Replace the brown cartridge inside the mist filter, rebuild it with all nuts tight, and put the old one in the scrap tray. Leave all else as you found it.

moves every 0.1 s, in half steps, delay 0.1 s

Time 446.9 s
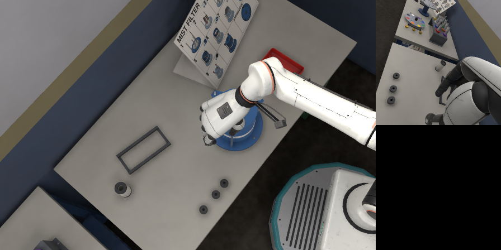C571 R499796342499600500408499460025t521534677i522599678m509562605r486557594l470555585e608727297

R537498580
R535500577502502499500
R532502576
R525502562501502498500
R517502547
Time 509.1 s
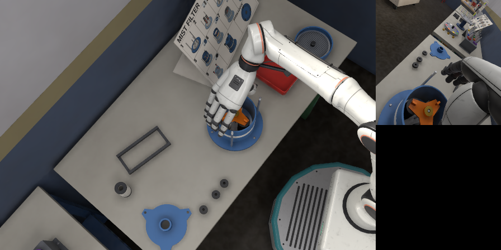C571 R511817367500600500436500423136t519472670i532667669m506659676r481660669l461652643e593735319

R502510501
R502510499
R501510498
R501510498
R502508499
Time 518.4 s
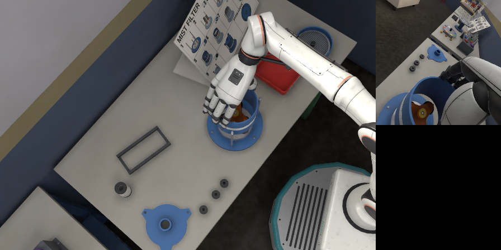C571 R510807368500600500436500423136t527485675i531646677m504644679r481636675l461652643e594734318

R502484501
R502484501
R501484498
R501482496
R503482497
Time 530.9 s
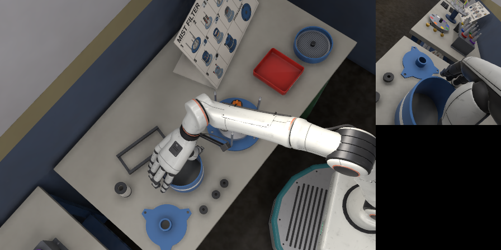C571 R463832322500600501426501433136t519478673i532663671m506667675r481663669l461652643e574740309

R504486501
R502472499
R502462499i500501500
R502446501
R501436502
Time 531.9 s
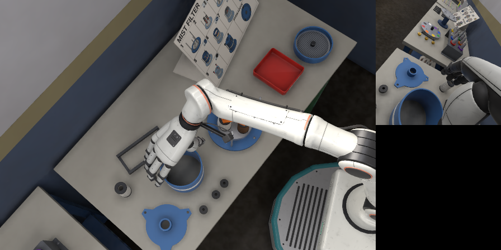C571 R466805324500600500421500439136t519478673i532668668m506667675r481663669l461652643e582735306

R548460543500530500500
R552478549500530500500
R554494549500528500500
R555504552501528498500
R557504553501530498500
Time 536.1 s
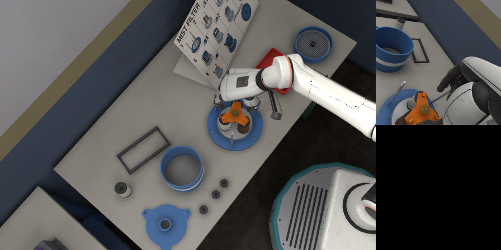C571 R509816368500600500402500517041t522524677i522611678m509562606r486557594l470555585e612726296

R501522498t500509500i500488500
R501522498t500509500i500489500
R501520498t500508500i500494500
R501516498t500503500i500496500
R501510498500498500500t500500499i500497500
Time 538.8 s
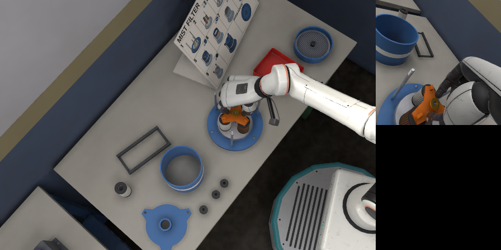C571 R509827369500600500402500517021t521537677i522596678m509562605r486557594l470555585e609727299

hold
Rt500507500i500494500
hold
Rt500506500i500494500
Rt500505500i500494500
Rt500505500i500494500
Rt500501500i501494500
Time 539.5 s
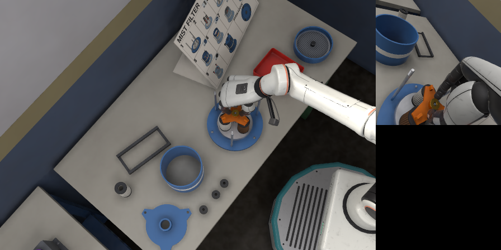C571 R509827369500600500402500517009t522544677i522588679m509562605r486557594l470555585e609727299

Rt500503499i501496499
Rt500507497i501493497m500500497r499500497l500501497
Rt501511497i501489496m500500495r500500496l501500496
Rr500500496l501501496
Rm500500495r500500496l501501496
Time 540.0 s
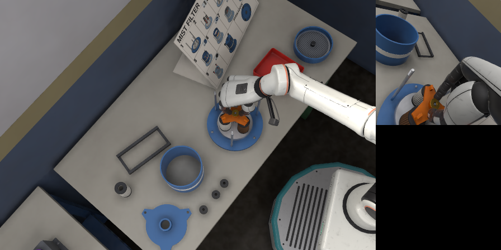C571 R509828369500600500402500517008t521545677i522587678m509562601r486557590l470556581e609727299

Rm500500496r500500496l501501496
Rm500500496r500500496
Rm500500496r500501496l500501497
Rm500500496r500501496l500501497
Rm500500496r499501496l500501497
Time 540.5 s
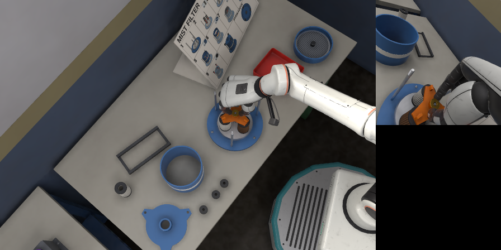C571 R509827369500600500402500517008t521545677i522587678m509562595r486558584l470558576e609727299

Rm500500496r499501497l500501497
hold
Rm500501497r500502498l500501498
hold
hold
Rm500501499r499502499
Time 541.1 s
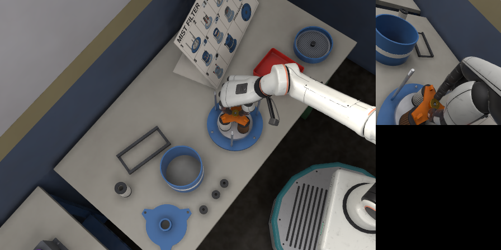C571 R509827369500600500402500517009t521545677i522587678m509564589r485561579l469559572e609727299

hold
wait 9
R502498499500494500500
R502498499500480500500
R502498501500472500500
R502498501498470499500
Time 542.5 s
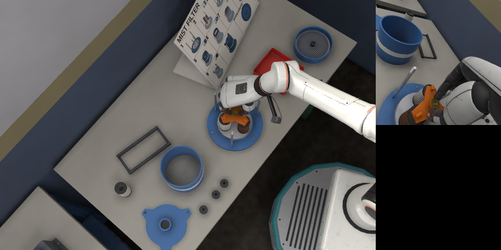C571 R509827369500600501400500505009t522546677i522587678m509564589r485561579l469559572e607727301

R502500499498470499500
R502498499499470502500
R502498501498470501500
R500500500498470499500
R500500500498470499500
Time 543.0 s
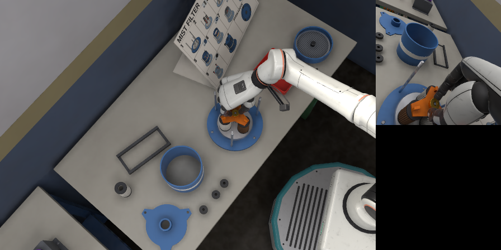C571 R509828369500600501403500476008t523546677i522587678m509564589r485561579l469559572e603729308

R502498499500470500500
R502500499500472500500t499509497
R502500501499470498500
R500498500499470498500
R500500500498470499500
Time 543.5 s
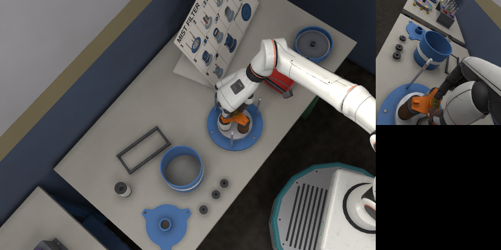C571 R509828369500600501414500449008t522546676i522587678m509564589r485561579l469559572e597732315

R502498499498470499500
R502498501498470499500
R502498501500470500500
R501500498501470498500
R501500498501478498500
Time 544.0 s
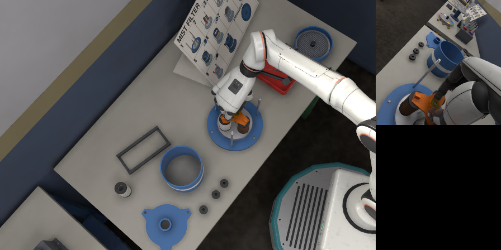C571 R509828369499600501432500426008t522546676i522587678m509564589r485561579l469559572e592736321

hold
R502498501498498499500
hold
hold
R502498499t499505499i501494499
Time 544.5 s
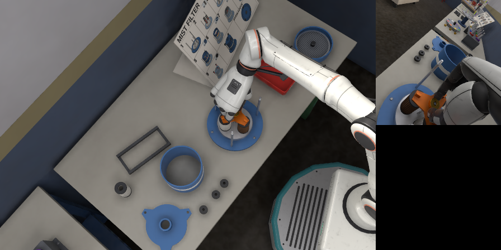C571 R509827369500600500436500423010t522545676i522588679m509564589r485561579l469559572e590737322

Rt500499500i500499500
Ri500501500
Rt500498500i500501500
Rt500498500i500502500
Rt500498500
Rt500499500i499502499
Rm500499502r500499501l500499501
Rm500498507r500498506l501498505
Rt500499500i500501500m500499505r500498505l500498504
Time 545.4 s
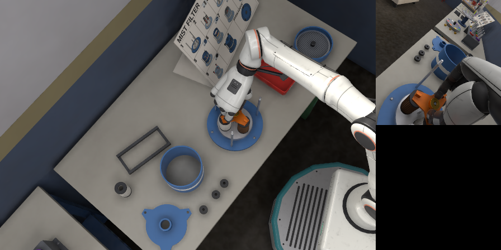C571 R510828369500600500436500423013t522543676i521591678m509563591r486560581l469558574e591737322

Rm500499510r500498509l501498508
Rt499499500m499500507r500500506l500499505
Ri500499500m499500505r500500505l501500504
Rm500500503r500500503l501500502
Rm500500503r500500503l501500502
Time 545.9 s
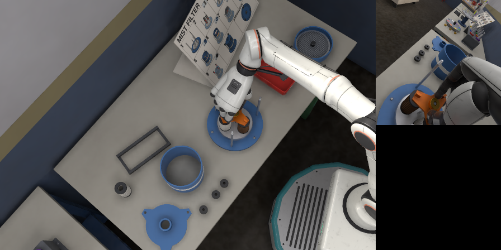C571 R509828369500600500436500423014t521542676i522592678m509562600r486558591l469556581e591737322

Rm500500503r500500502l500500502
Rm500500503r500499502l500500502
Rm500500503l500499502
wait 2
R501498498500508500500
R501498498500524500500
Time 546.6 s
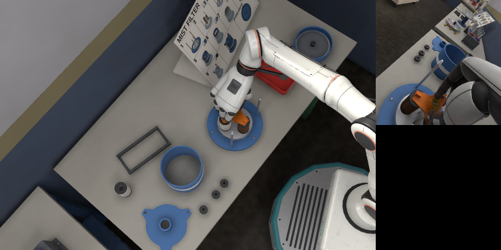C571 R509828369500600500435500424014t521542676i522592678m509561605r486557594l469555585e591737322

R502498499502534501500
R505498497501538502500
R503498497501538502500
R502498499502538501500
R502498499502536501500
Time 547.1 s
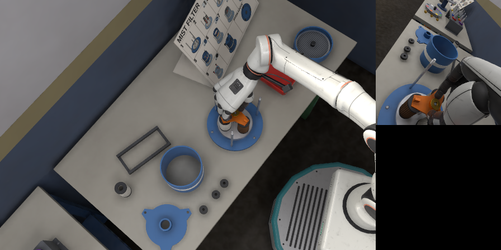C571 R509828368500600500414500449014t521542676i522592678m509561605r486557594l469555585e598732314

R503496497501536502500
R501496496501536502500
R501498498502538501500
R501500498502538501500
R502498499502536501500
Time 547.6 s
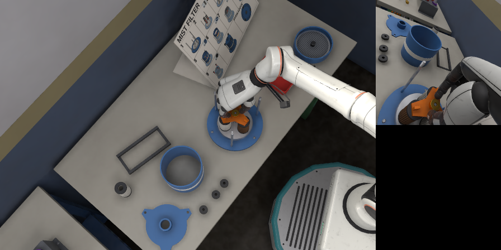C571 R509828368500600500402500483014t521542676i522592678m509561605r486557594l469555585e604728306

R502496499502530501500
R502498499502516501500
hold
hold
hold
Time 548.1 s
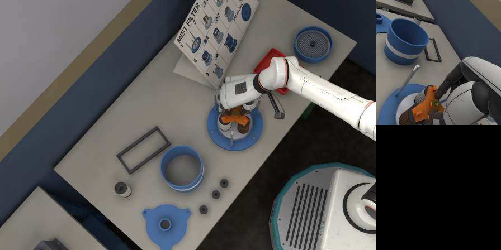C571 R509828368500600500400500500014t521542676i522592678m509561605r486557594l469555585e607727302

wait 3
Rt500503500i500496500
Rt500504500
Ri500495500
Rt500499500i500495500
Rt500502499i500497499
Rt501506499i501494498m500500497r500500497l501500498
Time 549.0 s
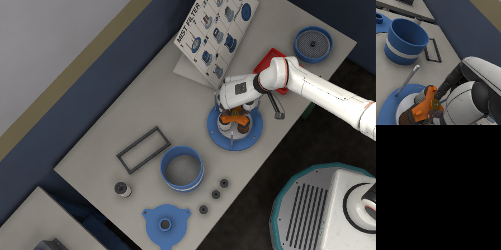C571 R509828368500600500400500500010t521543676i522587678m509562605r486557594l469555585e607727302

Rt501510498i501491497m500499495r500500496l501501496
Rt501510498m500499495r500500496
Rt501510497i502490497m500500495r500500496l501501496
Rm500500495r500500496l501501496
Rr500501496
Rm500500496r500501496l500501497
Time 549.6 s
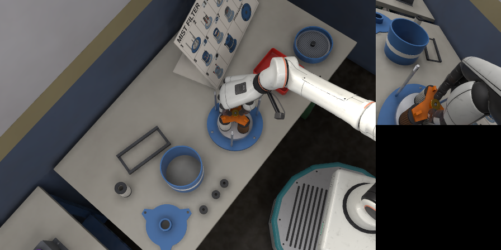C571 R509828368500600500400500500008t521545676i523587678m509561598r486557587l470557578e607727302

Rm500500496r500501496l500501497
hold
Rm500500496r500501496l500501497
hold
Rm500501497r500502498l500501498
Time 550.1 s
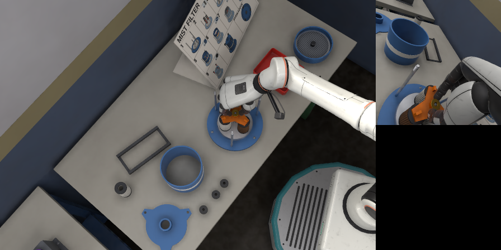C571 R509828368500600500400500500008t521545676i523587678m510561592r486558581l470559574e607727302

hold
Rm500502498r499502499
hold
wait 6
R501498498500494500500
R501498498500480500500
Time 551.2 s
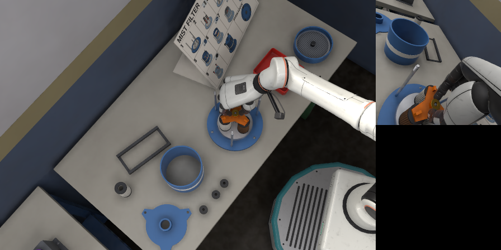C571 R509828368500600500400500498009t521545676i523587678m510564589r485560580l469559573e606728302

R502498501500468500500
R502498501500462500500
R502498501500462500500
R502498501498462499500
R501498498498462499500
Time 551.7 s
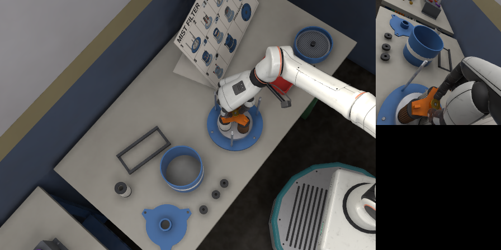C571 R509828368500600501406500465009t522545676i523587678m510564589r485560580l469559573e601730310

R500498500498462499500
R502498501498462499500
R502498501498462499500
R502498499498464499500
R501498498499464498500t498509498r500501499
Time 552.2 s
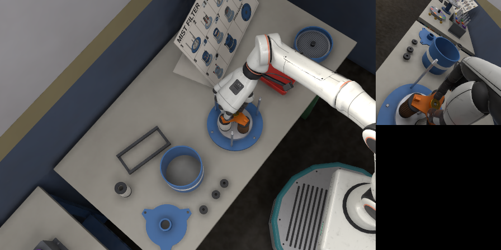C571 R510828368499600501425499433009t523545676i523587678m510564589r485560580l469559573e594734318

R501498498499462498500
R502498501500462500500
R502498501500464500500
R500498500499478498500
R500500500
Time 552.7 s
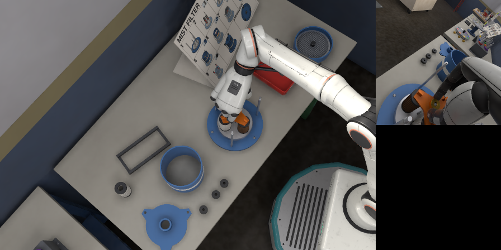C571 R510828368499600500450500414009t522545676i523587678m510564589r486561580l469559572e588739324

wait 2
R502498499500500500500
hold
R502496499
hold
R500496500
R500494500
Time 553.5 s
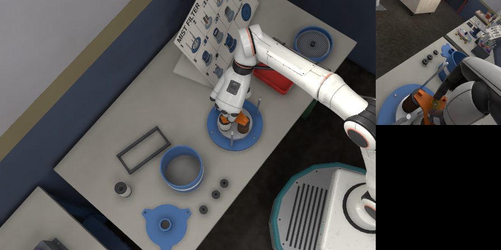C571 R510827369499600500450500414009t522545676i523587678m510564589r486561580l469559572e587739325

R502498499
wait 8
Rt501509498
hold
hold
hold
hold
hold
hold
hold
Rt500505499i500495499
Rt500501500i500499500
Rt500499500i500501500
Rt500498500i500501500
Rt500498500i500502500
hold
hold
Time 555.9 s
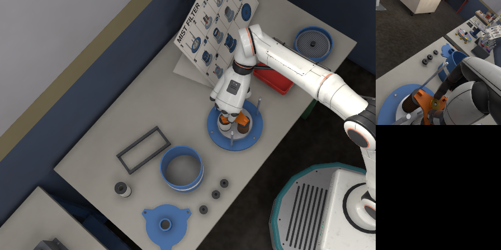C571 R510827369499600500450500414013t521543677i522590678m510564589r486561580l469559572e587739325

Rm500499506r500498505l501498503
Rt500499500i499501500l501496505
Rm499499511r500498510l501497508
Ri499501500m499499508r500498507l500499504
Rm499501506r500500505l500500502
Rm500500503r500500503l500500502
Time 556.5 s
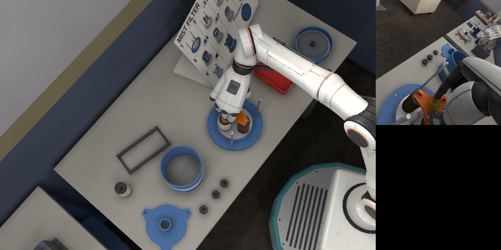C571 R510827369499600500450500414014t521542677i522592678m509562600r486558590l470556580e587739325

Rm500500503r500500503
Rm500500503l501500502
Rm500500503r500499502l501500503
hold
Rl500500502
hold
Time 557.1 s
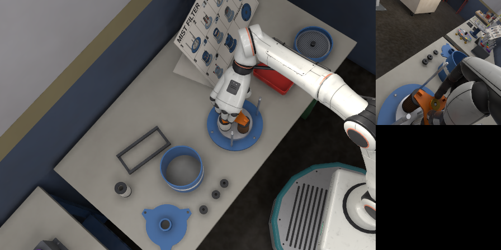C571 R510827369499600500450500414014t521542677i521592678m509562605r486557594l470556584e587739325

hold
R502498499500508500500
R502498499500522500500
R502498499500534500500
R502496499502538501500
R502496499501538502500
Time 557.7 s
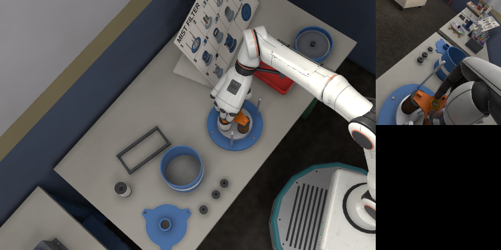C571 R510828368500600500435500424014t521542677i521592678m509562605r486557594l470556584e592736321

R501496496501538502500
R503498497501536502500
R502498499501536502500
R502496499501538502500
R501496498502538501500
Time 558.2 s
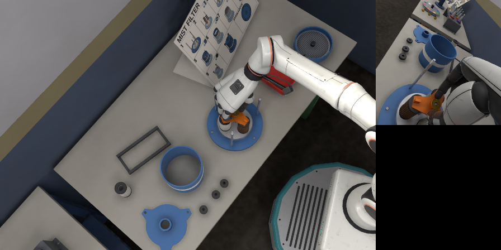C571 R510828368500600500412500452014t521542677i521592678m509562605r486557594l470556584e599731313

R501498498502536501500
R501498498501536502500
R501496498501538502500
R501496496502538501500
R503498497502536501500
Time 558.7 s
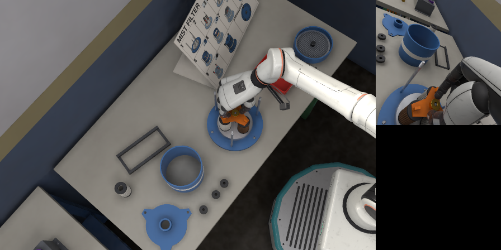C571 R509827368500600500401500486014t521542677i521592678m509562605r486557594l470556584e605728304

R502498499502522501500
R500498500502508501500
R500498500
hold
hold
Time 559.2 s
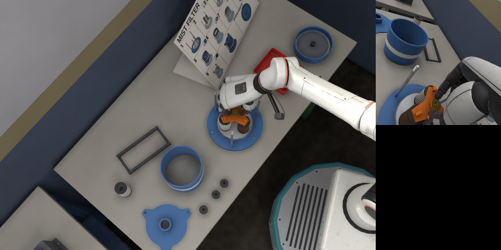C571 R509827368500600500400500501014t521542677i521592678m509562605r486557594l470556584e607727302

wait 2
Rt500504500i501494500
Rt500505500
Ri501494500
Rt500501500i500497499
Rt500504499i500494498m500500499r500500499l500500499
